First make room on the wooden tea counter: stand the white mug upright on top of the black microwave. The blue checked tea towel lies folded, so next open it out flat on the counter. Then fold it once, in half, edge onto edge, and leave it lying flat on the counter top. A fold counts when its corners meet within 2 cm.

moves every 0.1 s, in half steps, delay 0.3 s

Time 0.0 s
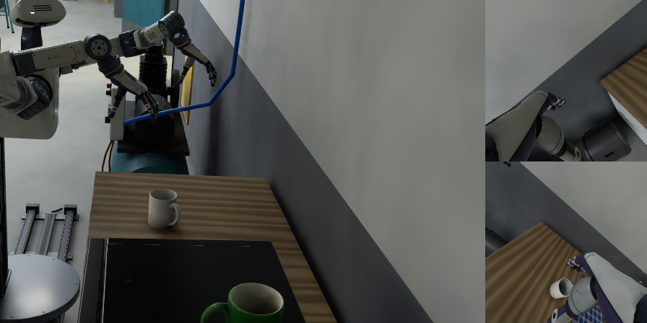C522 R438642662500600500598500518096t515488623i521606624m504606625r487607622l472604602e341616627 L476642774500600500402500482096t515512623i521394624m504394625r487393622l472396602e408627833

hold
R507512495500496500500
R521528485500490500500
R537550474500482500500
R549570466500476500500
R558582462500472500500
R560586458500470500500
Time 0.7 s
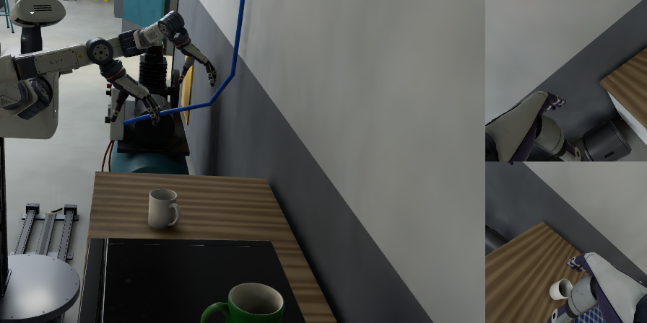C522 R440646661500600500597500523096t515488623i521606624m504606625r487607622l472604602e342618626 L476642775500600500402500482096t515512623i521394624m504394625r487393622l472396602e408627833

R562588458500468500500
R562588458498468500500
R558584460498470500500
R554578461498472500500
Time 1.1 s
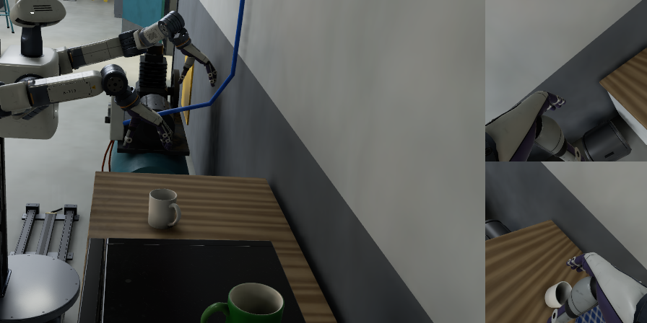C522 R452662652500600501591500542096t515488623i521606624m504606625r487607622l472604602e352630621 L476642774500600500402500482096t515512623i521394624m504394625r487393622l472396602e408627833

R546566468500476500500
R535550476500482500500
R521528487498490498500
R507510495
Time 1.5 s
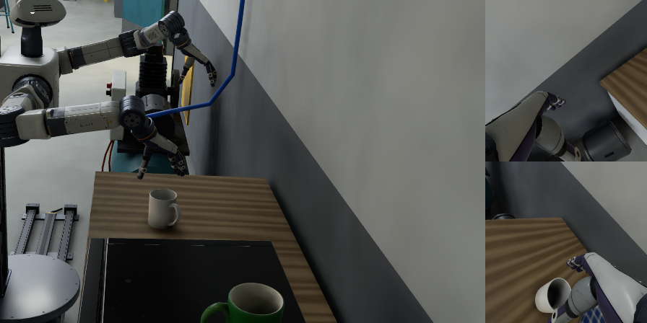C522 R463679644500600500580500560096t515488623i521606624m504606625r487607622l472604602e365645619 L476642774500600500402500482096t515512623i521394624m504394625r487393622l472396602e408627833

R500500500
hold
hold
R500516500
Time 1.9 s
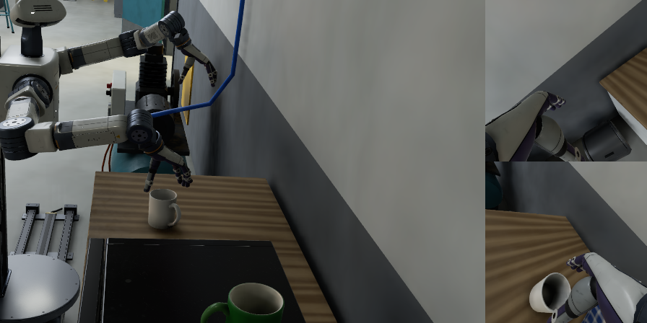C522 R467684641500600500576500565096t515488623i521606624m504606625r487607622l472604602e371653620 L476642774500600500402500482096t515512623i521394624m504394625r487393622l472396602e408627833

R498530500
R498542500
R498544500
R498542500502500502500
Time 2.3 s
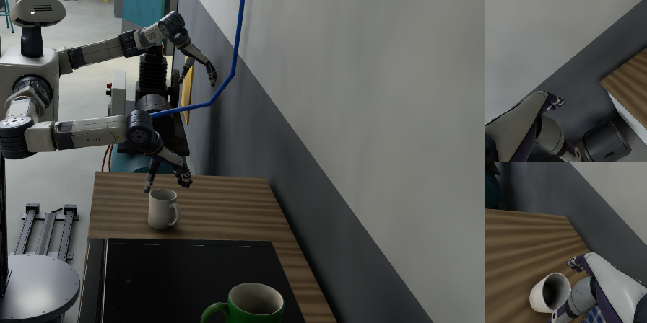C522 R467686641500600500576500565096t515488623i521606624m504606625r487607622l472604602e370652620 L476642774500600500402500482096t515512623i521394624m504394625r487393622l472396602e408627833

R498534500
R500520500
hold
hold
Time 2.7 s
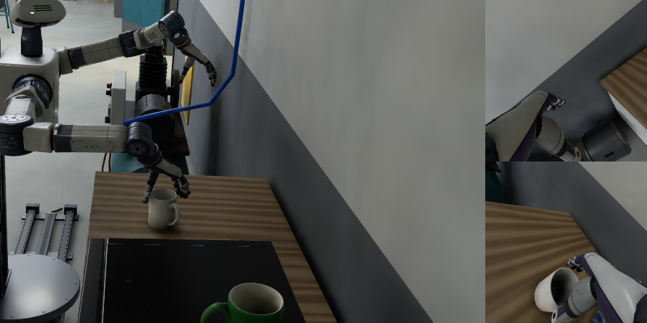C522 R466694641500600500576500565096t515488623i521606624m504606625r487607622l472604602e369650620 L476642774500600500402500482096t515512623i521394624m504394625r487393622l472396602e408627833

hold
Rt500511501i500489501m500488500r500488500l500491504
hold
Rt500513501i500487500m500488500r500489500l500493503
Rt500512500i500489500m500488500r500488500l501492503
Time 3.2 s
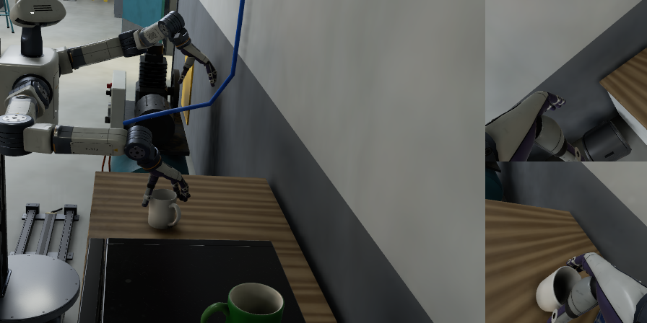C522 R466696641499600500576500565096t515488623i521605624m504606625r487606622l472604602e369651620 L476642774500600500402500482096t515512623i521394624m504394625r487393622l472396602e408627833

Rt500503500i500500501m500501500r500495500l501496502
Rt500510501i500498501m500501500
Rt500520501i500493501m500498500
Rt501525500i499488501m500495500
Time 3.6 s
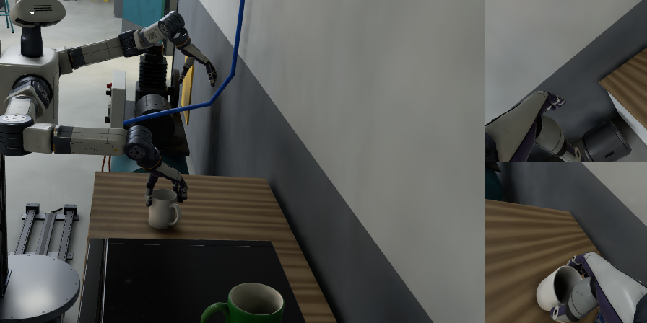C522 R466696641500600500576500565074t515501624i521590625m504591626r488589622l472592608e369651620 L476642774500600500402500482096t515512623i521394624m504394625r487393622l472396602e408627833

Ri499487500m500494499
Rt501523498i499485499m500491499r500499500l500498501
hold
Ri500485500
hold
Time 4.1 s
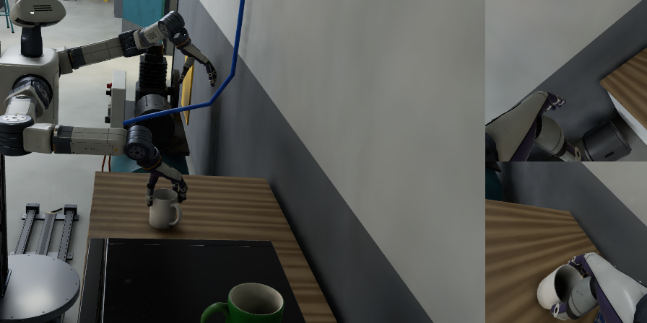C522 R466696641499600500576500565073t515505625i521592626m504593625r487590622l473592608e369651620 L476642774500600500402500482096t515512623i521394624m504394625r487393622l472396602e408627833

R500494500
R500474498
R501452496500502498500
R502436488500512498500
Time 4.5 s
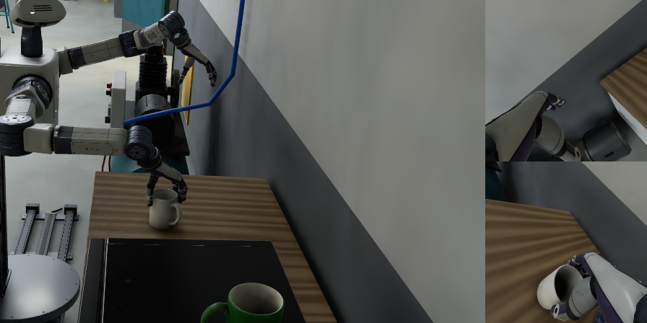C522 R466696641499600500576500565072t515505625i521592625m503593625r487589622l473590609e369651620 L476642774500600500402500482096t515512623i521394624m504394625r487393622l472396602e408627833

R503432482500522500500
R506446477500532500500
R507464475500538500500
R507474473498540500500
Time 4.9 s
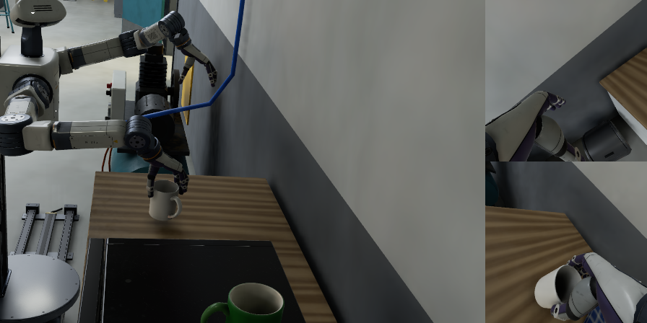C522 R467687640500600501579500561072t515505625i522592625m503592625r487589622l473590609e369650620 L476642774500600500402500482096t515512623i521394624m504394625r487393622l472396602e408627833

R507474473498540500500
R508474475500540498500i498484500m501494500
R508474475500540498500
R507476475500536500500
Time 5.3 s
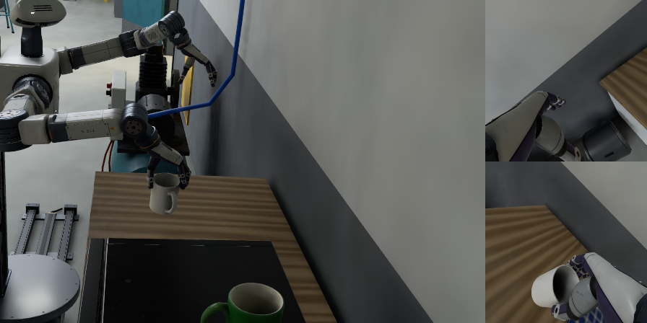C522 R468680635500600500591500541071t515506625i522592625m503591625r487589622l473590609e367648619 L476642774500600500402500482096t515512623i521394624m504394625r487393622l472396602e408627833

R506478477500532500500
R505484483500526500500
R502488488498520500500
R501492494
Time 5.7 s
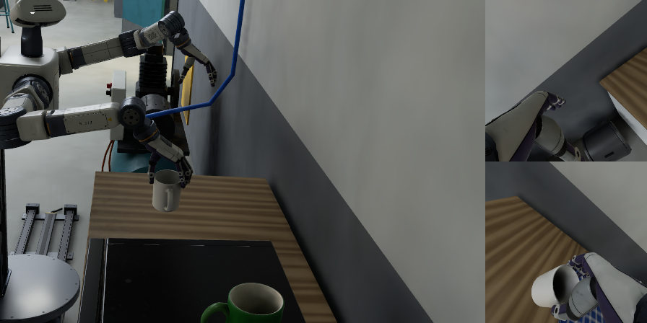C522 R469675629500600500599500512071t515506625i521592625m503591625r487589622l473590609e366646619 L476642774500600500402500482096t515512623i521394624m504394625r487393622l472396602e408627833

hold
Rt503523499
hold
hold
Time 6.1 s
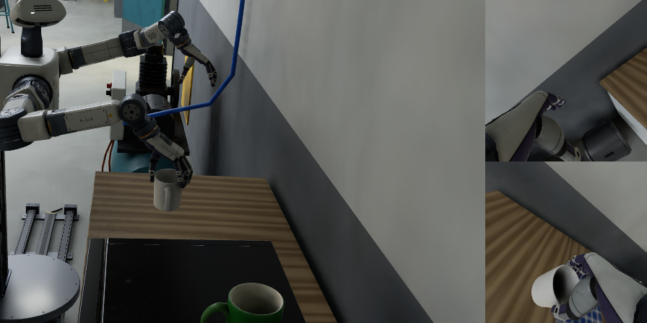C522 R470673627500600500600500500071t515506625i521592625m503591625r487589622l473590609e367647619 L476642774500600500402500482096t515512623i521394624m504394625r487393622l472396602e408627833

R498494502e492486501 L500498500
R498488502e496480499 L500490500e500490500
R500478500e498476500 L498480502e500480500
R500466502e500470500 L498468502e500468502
